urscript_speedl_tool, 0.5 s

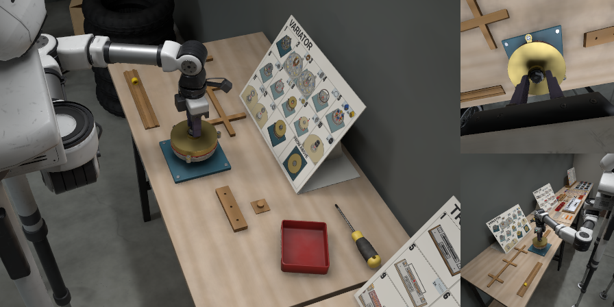R -70 1027 1090, 0 100 0, 36 0 -93, 34. Base. Camera 1982, 2 72 70, 100 -3 0

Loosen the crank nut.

speedl(in_tool([0.000, 0.000, 0.000, 0.01, 0.00, 0.01]), a=5)
rq_move(255)
set_base([0.000, 0.000, 0.000])
